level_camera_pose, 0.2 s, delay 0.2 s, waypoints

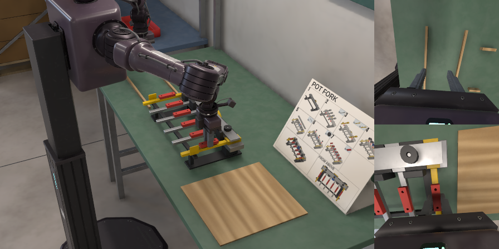R 52 990 1392, 0 100 0, 41 0 -91, 19. L -229 935 1994, 0 100 0, 91 0 41, 54. Base. Camera 1084, -1 55 84, 100 3 0
R513748598500600500541500409019 L443734748500600500591500541054 B500500500

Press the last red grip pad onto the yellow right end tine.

R513752598500600500540500409001 B500499500
